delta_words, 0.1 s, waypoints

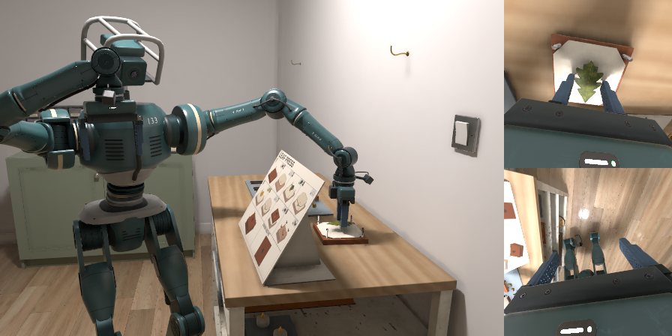R -329 182 929, 0 100 0, -85 0 -53, 110. L 294 461 1218, 0 100 0, -1 0 -100, 49. Base. Camera 516, 0 23 97, 100 0 0

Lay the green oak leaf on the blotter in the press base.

R right 0 L down 16 tipaway 0 close 3 B500500500
